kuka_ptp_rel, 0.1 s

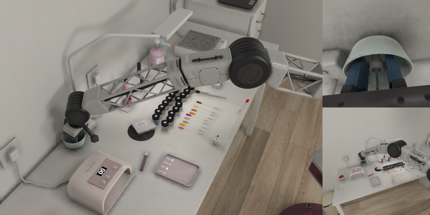R joints -70 55 13 47 -8 51 29, 462 1157 36, 18 19 -96, -71 70 0, 30. Camera -604 1154 1107, 71 -24 -66, -31 -95 2

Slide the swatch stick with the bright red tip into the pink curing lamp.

PTP_REL {A1 0.00, A2 -0.15, A3 -0.07, A4 0.02, A5 0.03, A6 0.20, A7 -0.04}
